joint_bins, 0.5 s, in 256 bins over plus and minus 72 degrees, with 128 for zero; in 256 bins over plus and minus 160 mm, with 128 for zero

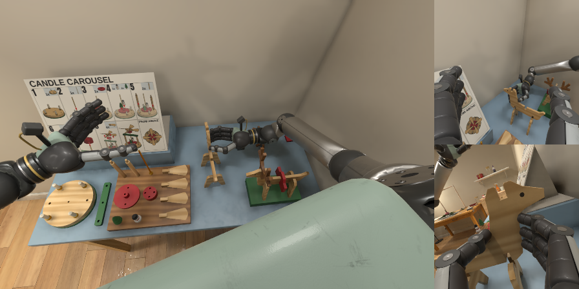R joints 21 37 -28 62 -68 47 103, 521 -164 153, 22 98 -1, 94 -21 -27, 41, tips 0 -32 144, 23 25 146, 0 27 146, -23 29 146. L joints 4 30 10 127 -67 11 139, 477 96 414, 36 -93 -7, -93 -36 -5, 126, tips 0 76 145, 23 -74 147, 0 -74 147, -23 -74 147. Torso joints 863. Base. Camera 120 -27 777, 51 -20 -83, -37 -93 0

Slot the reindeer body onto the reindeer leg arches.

131 127 124 123 128 131 125 55 128 128 128 128 128 128 128 128 128 128 128 128 128 128 128 128 128 128 128 255 128 128 128 128 128 128 128 128 128 128 128 128 128 128 128 128
